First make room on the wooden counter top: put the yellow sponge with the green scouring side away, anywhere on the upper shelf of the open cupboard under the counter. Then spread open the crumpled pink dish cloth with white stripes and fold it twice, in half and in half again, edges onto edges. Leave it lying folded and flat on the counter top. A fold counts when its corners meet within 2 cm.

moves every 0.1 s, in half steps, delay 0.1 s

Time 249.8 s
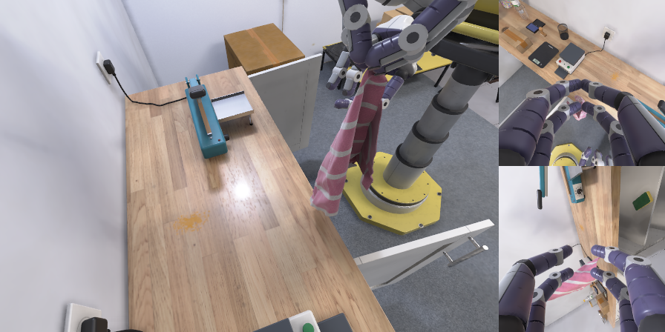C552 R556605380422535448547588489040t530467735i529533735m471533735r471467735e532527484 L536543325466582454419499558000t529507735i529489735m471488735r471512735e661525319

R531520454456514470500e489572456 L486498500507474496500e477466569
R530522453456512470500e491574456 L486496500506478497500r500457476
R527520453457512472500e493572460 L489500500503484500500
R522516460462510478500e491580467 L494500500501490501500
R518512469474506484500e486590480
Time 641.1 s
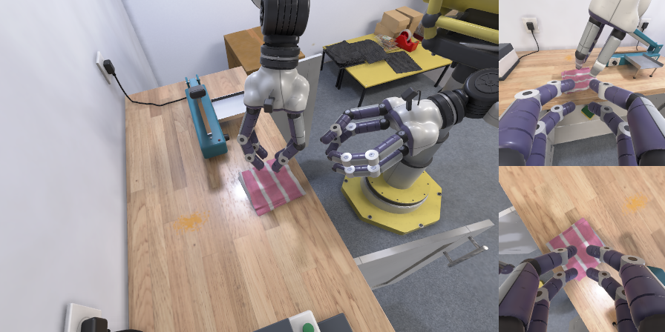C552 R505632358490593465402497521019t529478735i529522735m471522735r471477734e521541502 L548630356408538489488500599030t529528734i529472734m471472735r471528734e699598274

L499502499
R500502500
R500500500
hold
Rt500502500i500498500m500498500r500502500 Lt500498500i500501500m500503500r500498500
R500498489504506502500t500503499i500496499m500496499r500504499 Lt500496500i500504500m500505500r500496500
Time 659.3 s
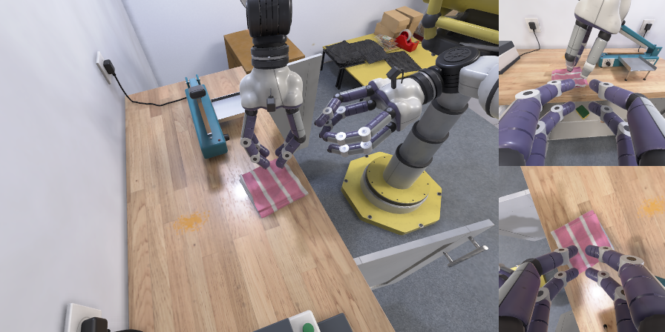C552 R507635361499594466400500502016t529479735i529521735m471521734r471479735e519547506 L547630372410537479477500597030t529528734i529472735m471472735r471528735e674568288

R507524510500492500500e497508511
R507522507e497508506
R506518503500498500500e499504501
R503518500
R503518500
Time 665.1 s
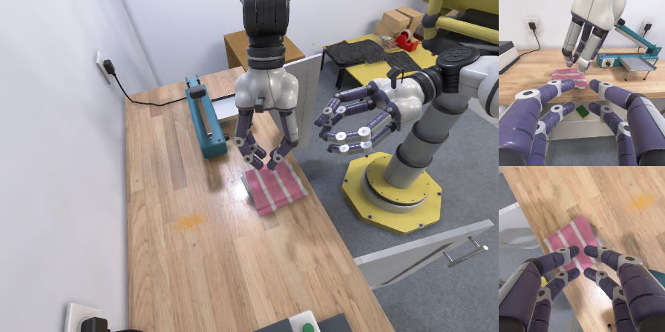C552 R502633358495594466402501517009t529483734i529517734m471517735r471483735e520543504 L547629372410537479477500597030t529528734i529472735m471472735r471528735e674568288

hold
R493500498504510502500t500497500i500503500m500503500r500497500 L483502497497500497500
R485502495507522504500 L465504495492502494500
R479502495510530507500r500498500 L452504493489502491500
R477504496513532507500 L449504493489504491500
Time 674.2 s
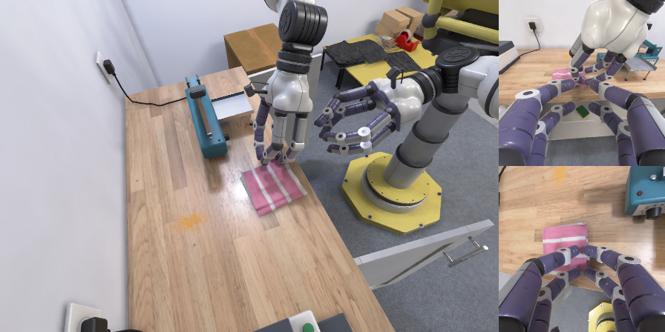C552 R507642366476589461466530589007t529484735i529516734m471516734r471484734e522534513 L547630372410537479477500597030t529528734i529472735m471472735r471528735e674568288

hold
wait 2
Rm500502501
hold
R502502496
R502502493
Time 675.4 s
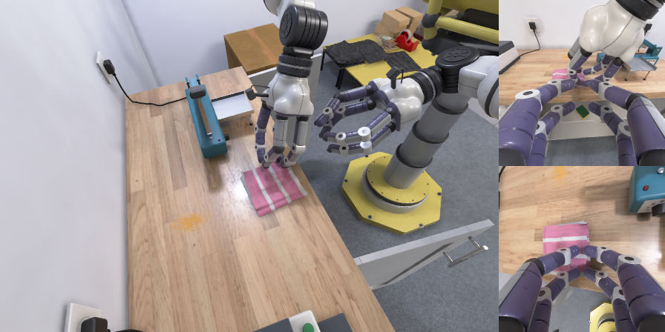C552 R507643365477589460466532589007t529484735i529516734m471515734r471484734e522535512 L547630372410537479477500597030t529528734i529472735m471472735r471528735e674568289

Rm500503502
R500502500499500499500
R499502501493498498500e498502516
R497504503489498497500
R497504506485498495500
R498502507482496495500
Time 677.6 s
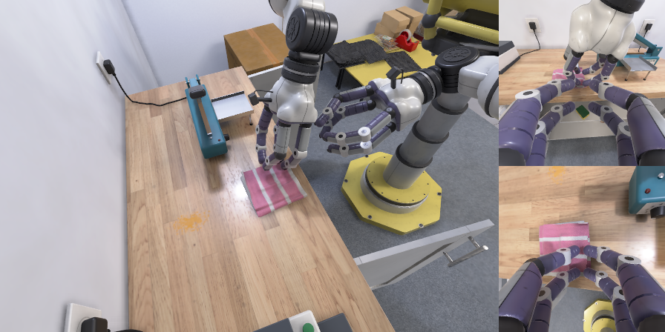C552 R508644363474592471467520592007t529484735i529516734m471515734r471484734e525532502 L547630372410537479477500597030t529528734i529472735m471472735r471528735e674568289

R500504497e511488476
hold
hold
Rm500504502
R499504499501502501500
R499498496510504505500
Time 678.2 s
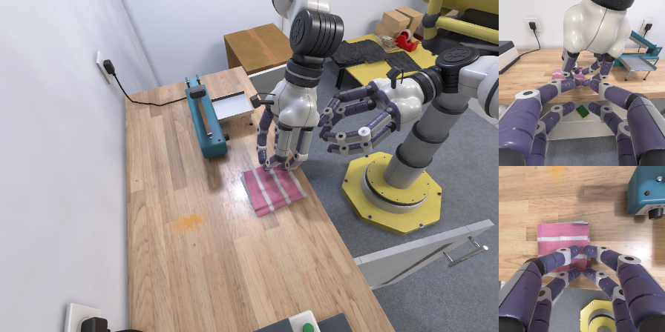C552 R508644363472593475467515593007t529484735i529516734m471516734r471484734e527530496 L547630372410537479477500597030t529528734i529472735m471472735r471528735e674568288

R500492494518504508500
R502484493514502506500
R500474497507500504500m500499500
R491468503503490503500m500497499
R489468502501480501500
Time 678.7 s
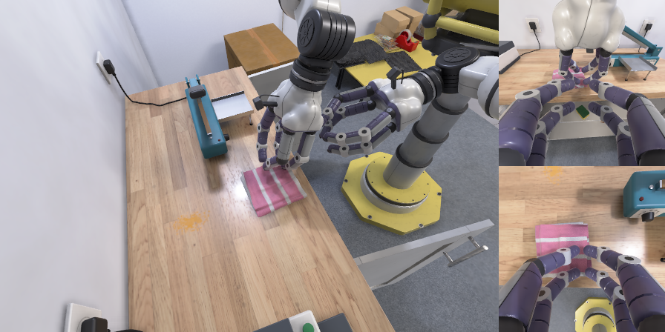C552 R508641362469594484469505595007t529484735i529516734m471519736r471484734e530527488 L547630372410537479477500597030t529528734i529472735m471472735r471528735e674568288

R484474501500472500500m500498499
R483480502501470501500
R481484504501468501500
R480484502501466501500
R480484502501466501500e489510529
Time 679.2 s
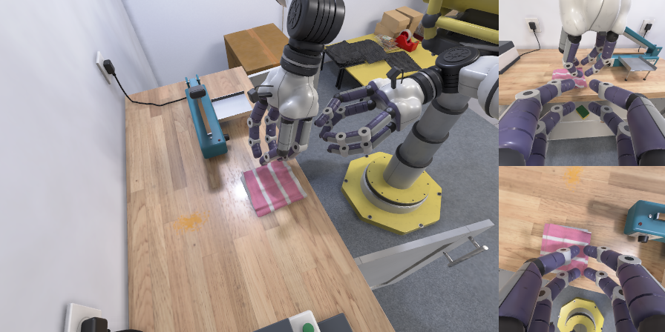C552 R504634363472594479446503584007t529484735i529516734m471516735r471484734e528528496 L547630372410537479477500597030t529528734i529472735m471472735r471528735e674568288

R480484502501468501500e491508528
R483482502500468500500
R481482504500468500500
R479484504501468501500
R482486501501470501500
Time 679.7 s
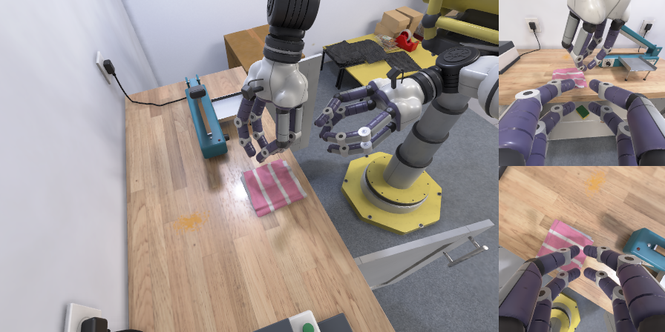C552 R500629363479594472423501563007t529484735i529516734m471516735r471484734e525532503 L547630372410537479477500597030t529528734i529472735m471472735r471528735e674568288

R486488500501476501500
R487490501500482500500
R494494500500490500500
hold
R500502500
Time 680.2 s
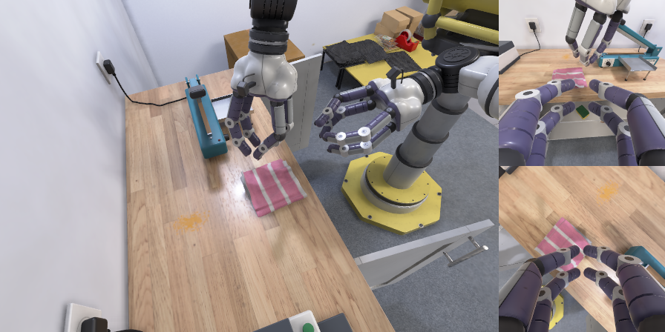C552 R496626363485594469411500546007t529484735i529516734m471516735r471484734e523535506 L547630373410537479477500597030t529528734i529472735m471472735r471528735e674568288

hold
R500502500500502500500 L497500497
R501502501497506497500 L486498483494500497500
R503502503495510494500 L470498465490502493500e507468499
R501504507492514488500 L455496449485504490500e511456498
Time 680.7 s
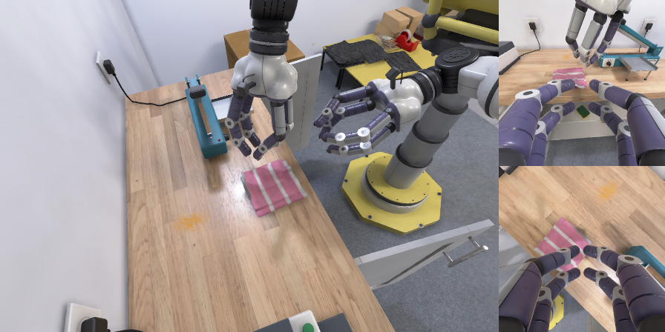C552 R496627363485594469412501547007t529484735i529516734m471516735r471484734e522535506 L546630371410537478477501597030t529528734i529472735m471472735r471528735e674568289

R504506507490518487500 L450494438482504487500e510452502
R505510506489520486500 L445496430482508490500e520460492
R510510507489522486500 L447496429485514492500e532472481
R511510506486524485500 L456502427489522497500e553490463
R514512506486524485500 L464506432496530501500e571508450
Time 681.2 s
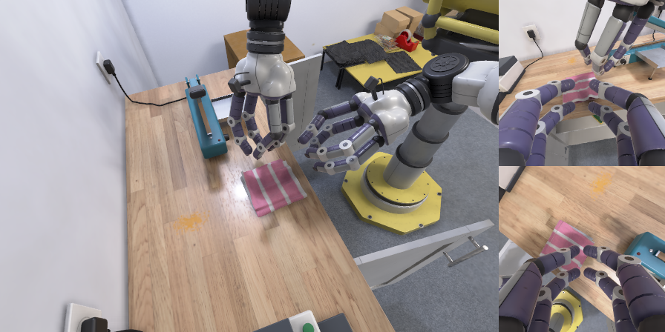C552 R498628365489592464422515561007t529484735i529516734m471516735r471484734e521538512 L532629355412541477484519597030t529528734i529472735m471472735r471528735e678558288

R514514506488522487500 L474510440501536507500e579528444
R514510503488522490500 L479510446504536510500e581546443
R515514505489522491500 L486512453505536509500e585582442
R515514505489520491500e501496521 L487512460507536510500e574592453
R515520505490520493500e501494518 L488516464508536512500e560580465
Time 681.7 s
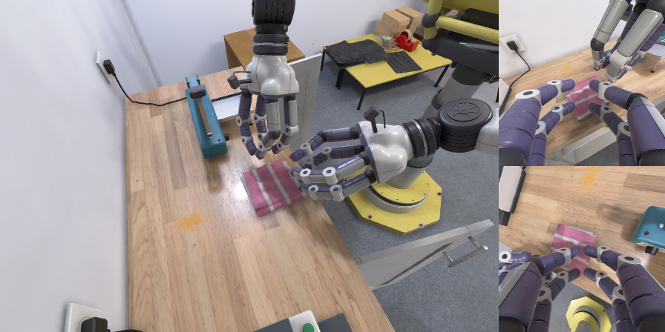C552 R502631366489589455440530574007t529484735i529516734m471516735r471484734e520539520 L524631342407538503511520597030t529528734i529472735m471472735r471528735e695566275

R514516503489522494500 L488512470511536512500e543566476
R517520506489522494500 L491516478512534510500e527552485
R517522503489522494500 L488516481512532510500
R515530505492518494500 L490524487510528507500
R511526500493514496500 L492520488507522507500e486516505
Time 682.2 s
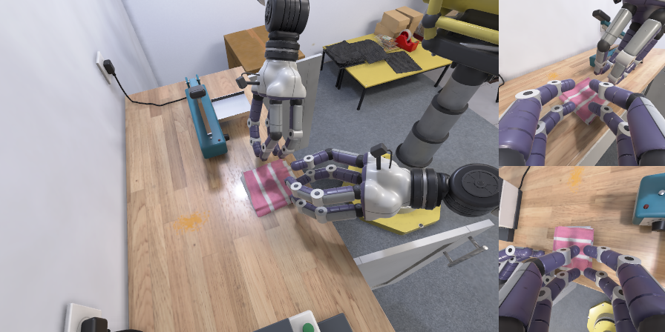C552 R506637367484585449459541581007t529484735i529516734m471516735r471484734e520538524 L521635336411529534539513591030t529528734i529472735m471472735r471528735e704578271

R508522503496508498500 L497520494504514504500e489506505
R501518501 L497518497503504503500e494510503
R501518501500500500500 L500520500e496512501
R500514500 L500516503
L501512501
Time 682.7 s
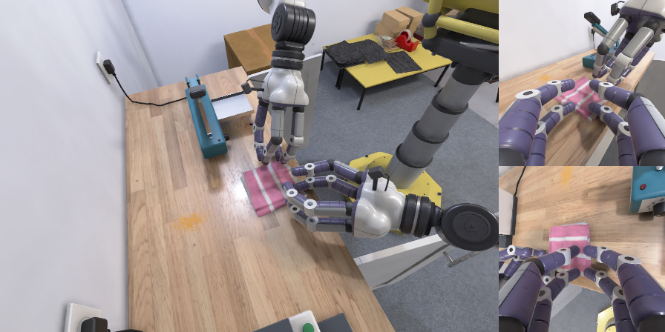C552 R507642366482583447465545582007t529484735i529516734m471516735r471484734e519539524 L520639335414524546549512586030t529528734i529472735m471472735r471528735e701581272

hold
hold
hold
R502502496m500502500
R503500494
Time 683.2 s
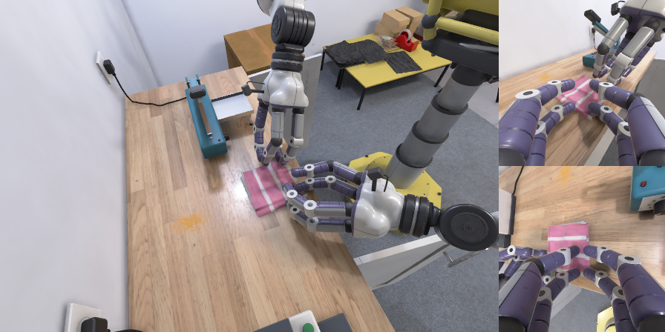C552 R507643367482583447465545582007t529484735i529516734m471515734r471484734e519540524 L520640336414524545549511587030t529528734i529472735m471472735r471527734e701582272

R503502492 Lr500501500
R502502493
hold
Rm500502501
hold
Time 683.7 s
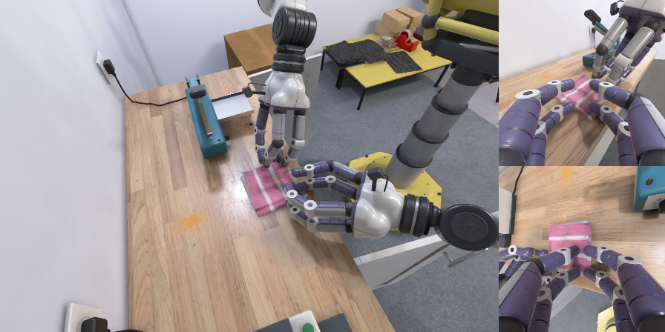C552 R508643365482583447465544582007t529484735i529516734m471515734r471484734e519540523 L520640336414524545549511587030t529528734i529472735m471472735r471527734e701582272

hold
R500500497506502500500 Lr500501501
R500500494511502503500m500502502
R502500490517504506500e514466445
R503502489521504508500
R503502489524504508500
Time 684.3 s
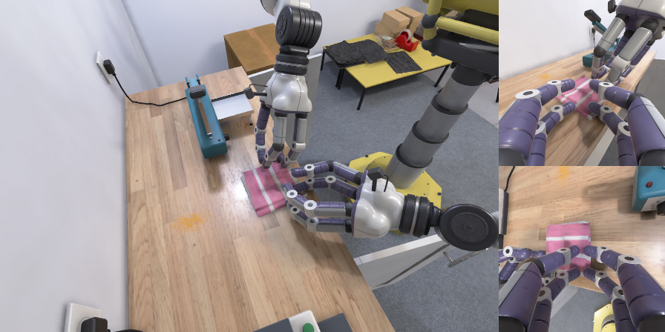C552 R508643365479587455466536587007t529484735i529516734m471515735r471484734e521537517 L520640336414524545549511587030t529528734i529472735m471472735r471528735e701582272

R502504490524504508500m500503501 L500502497
R502506490522506506500 Le496490501
R502506490520504506500 L500502497
R503506492517504506500 L500502497r500501500
R502506493514504506500m500504502 L500502497
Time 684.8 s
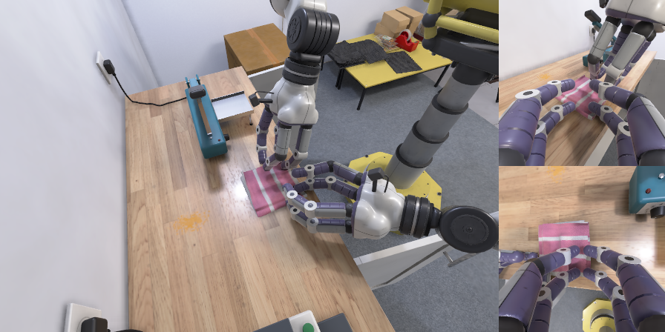C552 R508644363474593473467518593007t529484735i529516734m471514734r471484734e526530499 L520640335414524545549511587030t529528734i529472735m471472735r471528735e701580272

R502506496508502506500m500505502
Rm500505502 Lr500500499
hold
Rm500505502
Le497492500
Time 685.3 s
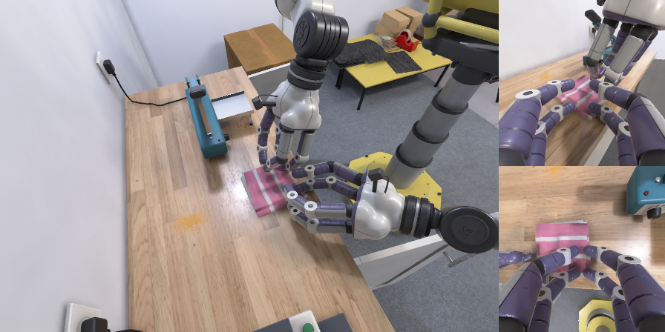C552 R508644363471593478468512594007t529484735i529516734m471515734r471484734e528529493 L520640335414524545549511587030t529528734i529472735m471472735r471528734e701580272

L500502497
Rm500506502 L502502496
Re500500500 L503500492e500486500
L503502492e499482501
Rr500500501 L502502493r500500501e499486501
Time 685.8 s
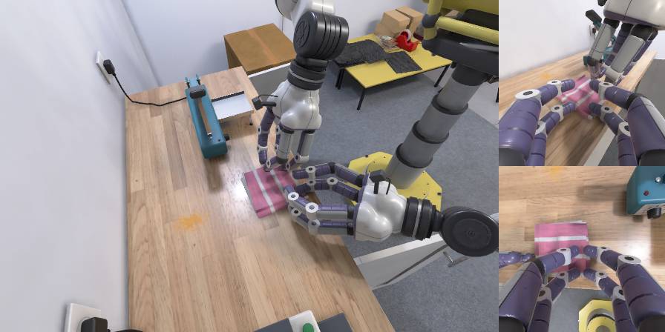C552 R508644363471593478468512594007t529484735i529516734m471515734r471484734e528529493 L521640334414524545549511587030t529528734i529472735m471472735r471528734e701578272

Rm500506503 L502502496e500494500
L502502496e500496500
Lr500499500e500498500
hold
Lr500499499
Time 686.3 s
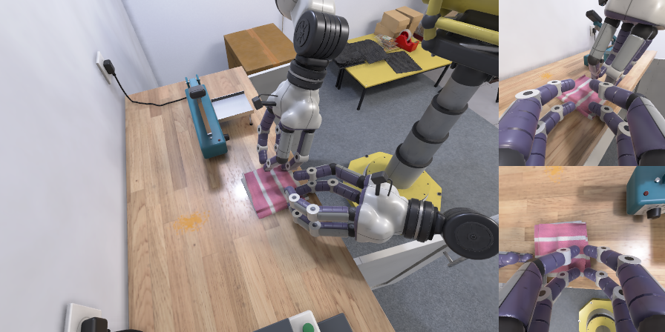C552 R508643363471593478468512594007t529484735i529516734m471516735r471484735e528529493 L521640333414524545549511587030t529528734i529472735m471472735r471528735e701577272

Rr500501499 Lr500499499
Rm500505502 L500502497
L500502494r500499500
L502502490r500499500
L503502492
L502502493
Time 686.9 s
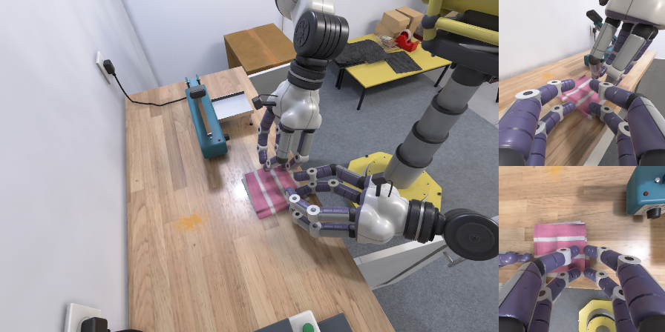C552 R508643363471593478468512594007t529484735i529516734m471516735r471485734e528529493 L522640332414524545549511587030t529528734i529472735m471472735r471528735e701576272

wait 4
Rr500499500
hold
L500502500
L497502503
L497502506
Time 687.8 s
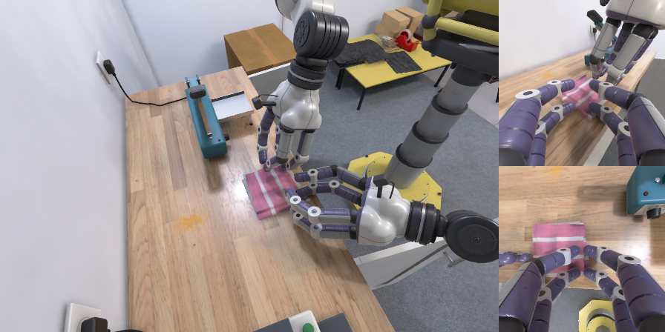C552 R508644363471593478468512594007t529484735i529516734m471516735r471484734e528529493 L522640332414524545549511587030t529528734i529472735m471472735r471528735e701576272

Rm500505501 L497502506r500499500
L498500507
R499508499 L498500507
L497502506r500502501
Rm500504502r500499501 L497502503
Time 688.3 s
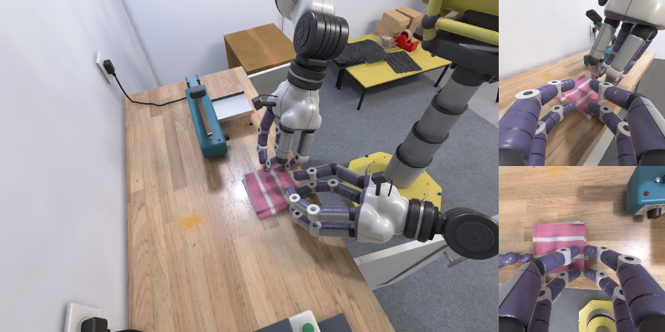C552 R508644363471593478468512594007t529484735i529516734m471516734r471484734e528529493 L521640333414524545549511587030t529528734i529472735m471472735r471525734e701576272

hold
Lr500503501
Rm500503503
Lr500504501
R499508501 L502502496
L503502492
L502502490
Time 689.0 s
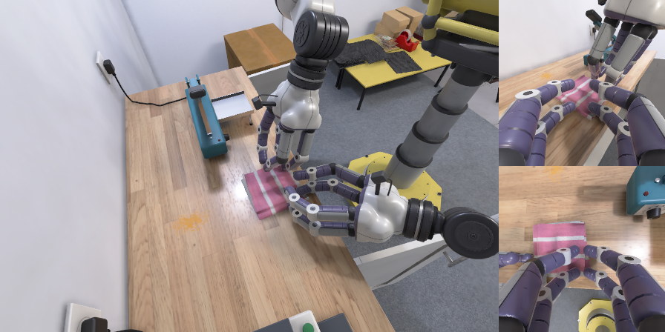C552 R508644363471593478468512594007t529484735i529516734m471516735r471484735e528529493 L521640333414524545549511587030t529528734i529472735m471472735r471528735e701576272

R499508501496500498500m500504502 L500502492r500502500
R497506503489498497500
R497506506480496497500
R497504506475496494500m500504501e475514573 Lr500499500
R497504506471496492500
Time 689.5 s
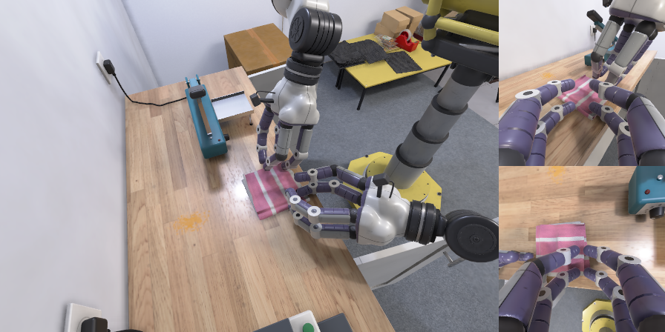C552 R508643363473592470467521592007t529484735i529516734m471516735r471484735e526531499 L522640332414524545549511587030t529528734i529472735m471472735r471530735e701576272

R498506507471494492500m500503501
R500506508473494492500r500501500
R498504507476496492500 Lr500499500
R500504503483496494500
R500502500
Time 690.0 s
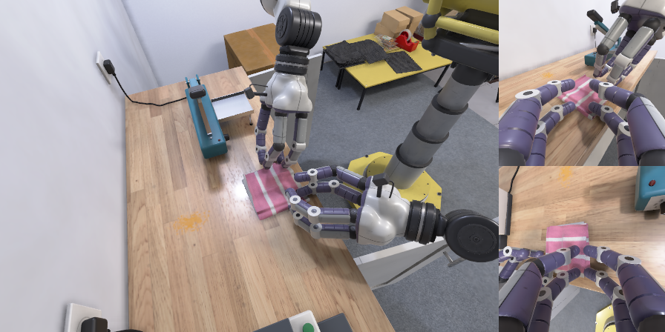C552 R508643364481584450466542584007t529484735i529516734m471516735r471484735e520537518 L522640332414524545549511587030t529528734i529472735m471472735r471529735e701576272

Rm500503501 Lr500499500
R502502496m500502501 L500502497
Lr500499499
R500504497
hold
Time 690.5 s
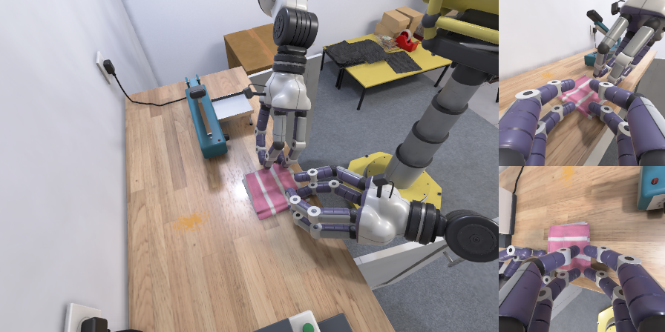C552 R508643364482583448465544583007t529484735i529516734m471516735r471485735e520539520 L522640332414524545549511587030t529528734i529472735m471472735r471528734e701576272

hold
R500502500
R501502499
R502502496 Lr500500501
R503502494
R503502494
R502502496
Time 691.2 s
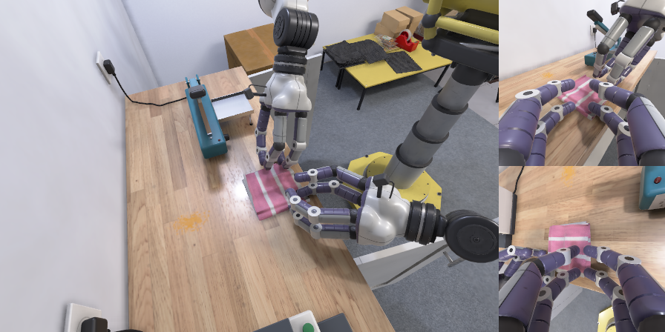C552 R509643363482583448465544583007t529484735i529516734m471516735r471485735e520539520 L522640332414524545549511587030t529528734i529472735m471472735r471528735e701576272

R500502497
Rm500501500
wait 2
R501502499
R503500497
R503500494
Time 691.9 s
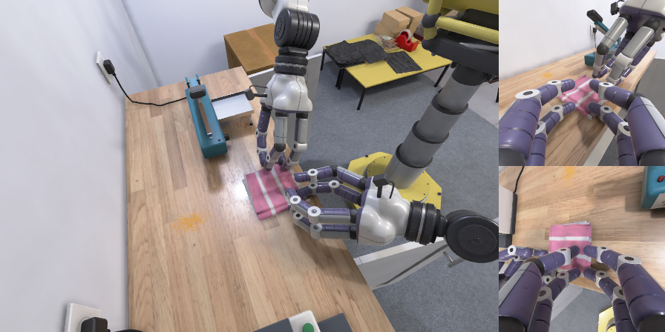C552 R509643362482583448465544583007t529484735i529516734m471516734r471485735e520539519 L522640332414524545549511587030t529528734i529472735m471472735r471527735e701575272

R503502494
R502502496
hold
hold
R502502496506500503500 L499502499500502500500r500501500
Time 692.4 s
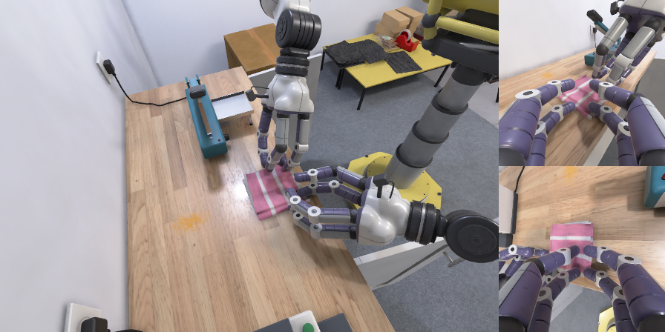C552 R510643361482583448465544583007t529484735i529516734m471516734r471485735e520539518 L522640332414524545549511587030t529528734i529472735m471472735r471527735e701575272

R502500493514500506500m500501501 L500502497501506501500
R505500487520500509500 L500502494500506503500
R505502487524500511500e523464426 L499502493500506503500r500501500
R505502487528500512500m500502501 L500502494501506501500
R503502486528500512500 L499502493501506501500
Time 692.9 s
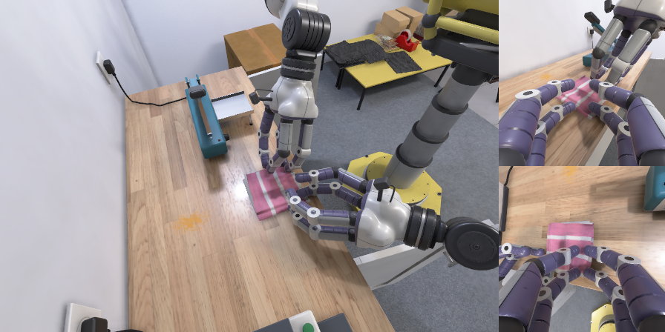C552 R510643360478588458463532587007t529484735i529516734m471514734r471485735e523534508 L522640331416523549552511585030t529528734i529472735m471472735r471528735e699574273

R506504486526500514500 L500504494501504501500
R505504487525500515500m500504502 L500502497501504501500
R505506487522500515500m500504502 L500502497
R505506490519500512500r500499500
R503508494515498510500m500503501
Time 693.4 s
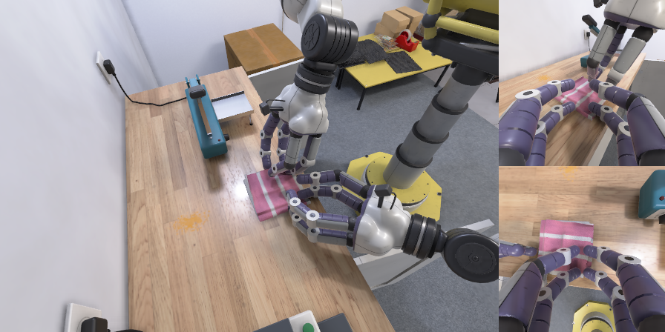C552 R511643358469592478460508591007t529484735i529516734m471515735r471486734e530528488 L522640330418520553556510583030t529528734i529472735m471472735r471528735e698573274

R502508496511498509500 L499502499
hold
Rm500501500r500497501
Rm500498499r500496501
Rr500496502
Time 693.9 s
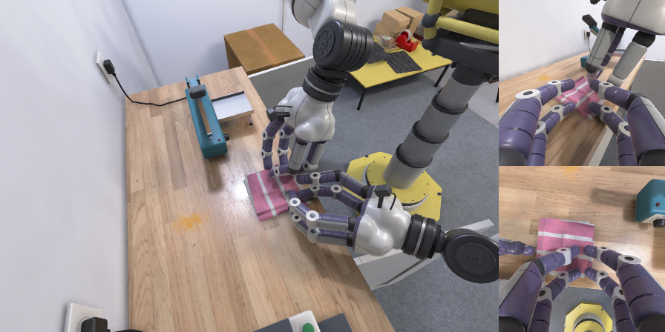C552 R512643357464592485459499591007t529484735i529516734m471518735r471486733e534527481 L522640330418521553555510583030t529528734i529472735m471472735r471528734e697573274

hold
L500502497
Rr500496503 L502502493
L503502492r500499500
Rr500495503 L502502493
hold
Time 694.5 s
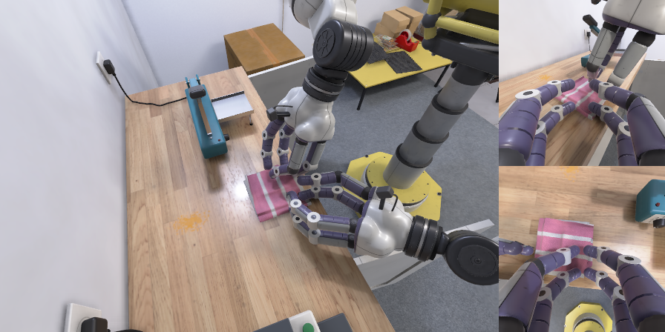C552 R512643357464592485459499591007t529484735i529516734m471516735r471485734e534527481 L522640329418521553555510583030t529528734i529472735m471472735r471528735e698573273

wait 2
Rr500494503 L500502494
L500502492
L502502490
L500502492
Rr500493503 L500502494
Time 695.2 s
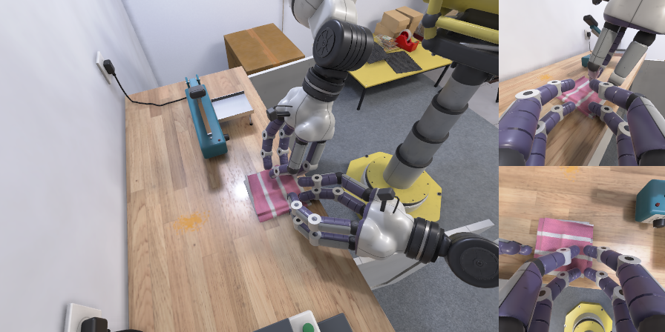C552 R512643357464592485459499591007t529484735i529516734m471516735r471485734e534527481 L523640328418520553555510583030t529528734i529472735m471472735r471528735e698573273

Lr500498499
L500502497
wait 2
Rr500493504 L500494497r500499500
L499486496
Rr500492504 L500482492
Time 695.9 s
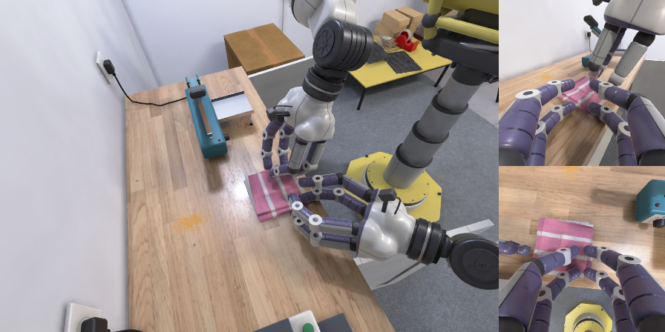C552 R512643357464592485459499591007t529484735i529516734m471516735r471485734e533527481 L523639327417520553555510583030t529528734i529472735m471472735r471527734e699573273

L503486486r500501500
L506494480
L505502479
L502508484
Rr500491503 L500512492
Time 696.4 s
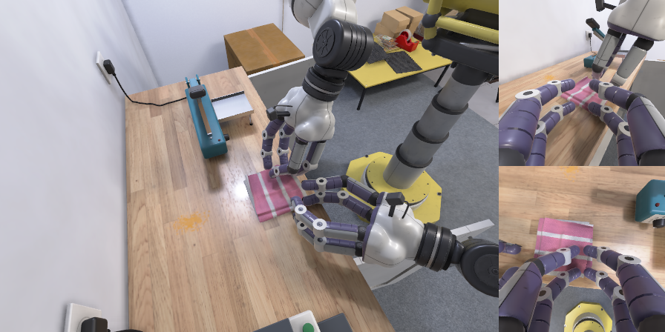C552 R512643357464592485459499591007t529484735i529516734m471516735r471485735e533527481 L524637323418521553555511583030t529528734i529472735m471472735r471528734e700570273

L500512500
L498508504
L498504507
L497502508
Rr500491503 L496502507
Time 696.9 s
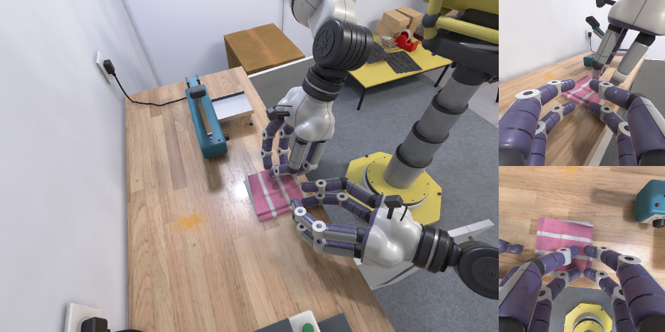C552 R512643357464592485459499591007t529484735i529516734m471516735r471485734e533527481 L524639324418521553555511583030t529528734i529472735m471472735r471528734e700571273

L497500506
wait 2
Rr500491504
hold
L499502501
L499504501
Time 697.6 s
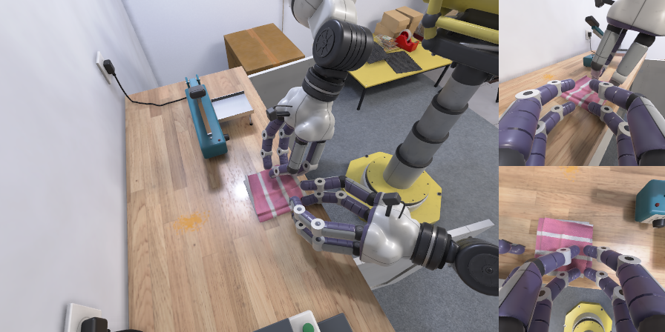C552 R511643357464592485459499591007t529484735i529516734m471516735r471484734e533527481 L524639325418521553555511583030t529528734i529472735m471472735r471528734e699571273

L497506503
L497506503
L498506504
R500506497503500503500 L500506503
R502504496507500504500 L500508500
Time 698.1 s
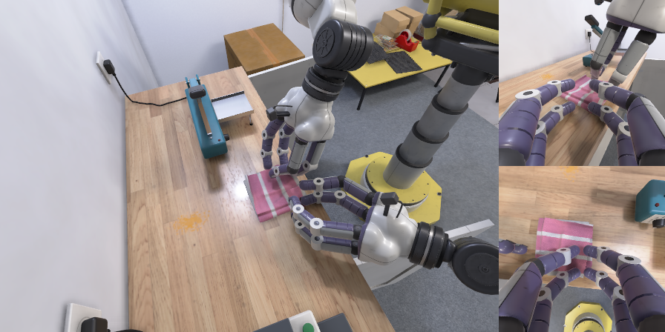C552 R511643357464592486459499591007t529484735i529516734m471516735r471484734e533527481 L523640326418521553555511583030t529528734i529472735m471472735r471527734e699572273

R503504494510502507500r500492504 Lr500501501
R502504496511502509500
R499504499508502506500r500493503
R499506501 Lr500502501
R497508506r500495502
